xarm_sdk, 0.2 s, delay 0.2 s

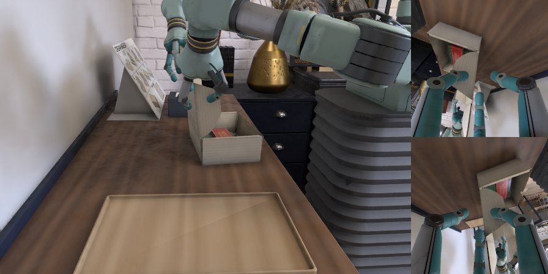R 634 -150 194, -8 57 -82, -72 53 44, 47, tips 0 -31 147, 27 16 147, -27 16 147. L 602 156 194, 4 -58 -82, 59 67 -45, 47, tips 0 31 146, 27 -16 147, -28 -16 147. Base. Camera 641 926 370, -7 -94 -34, -100 7 1
right.set_servo_cartesian([634.1, -149.6, 194.2, 151.4, 21.7, -137.9])
right.set_gripper_position(280)
right.move_thumb(0.0, -31.3, 147.0)
right.move_index(27.1, 15.6, 146.8)
right.move_middle(-27.3, 15.9, 146.6)
left.set_servo_cartesian([602.4, 156.1, 193.6, -151.4, 21.6, 150.0])
left.set_gripper_position(282)
left.move_thumb(0.0, 31.5, 146.1)
left.move_index(27.1, -15.8, 146.5)
left.move_middle(-27.7, -15.8, 147.1)
base.move(0.0, 0.0, 0.0)

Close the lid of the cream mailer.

right.set_servo_cartesian([634.7, -125.0, 194.2, 151.0, 20.1, -138.0])
right.set_gripper_position(361)
right.move_thumb(0.0, -38.3, 147.0)
right.move_index(33.1, 19.6, 146.8)
right.move_middle(-33.3, 18.9, 146.6)
left.set_servo_cartesian([605.4, 129.8, 194.1, -151.2, 19.9, 150.5])
left.set_gripper_position(365)
left.move_thumb(0.0, 38.5, 146.1)
left.move_index(33.1, -19.8, 146.5)
left.move_middle(-33.7, -19.8, 146.1)
